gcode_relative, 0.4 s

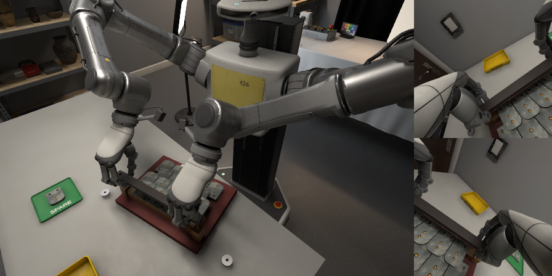R 590 -42 107, -1 0 -100, 99 12 -1, 17, tips 16 34 134, 26 68 135, 7 68 135, -11 46 60. L 567 164 106, 0 0 -100, -99 -12 0, 17, tips 16 -33 134, 26 -66 135, 7 -66 135, -11 -46 60. Base. Camera 772 408 589, -58 -50 -64, -63 78 -4

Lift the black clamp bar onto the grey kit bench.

T1 G91 G1 X7.0 Y1.2 Z-0.8 A0.0 B0.0 C0.0 S2.6
T2 G91 G1 X7.5 Y0.4 Z0.1 A0.0 B0.0 C0.0 S2.0
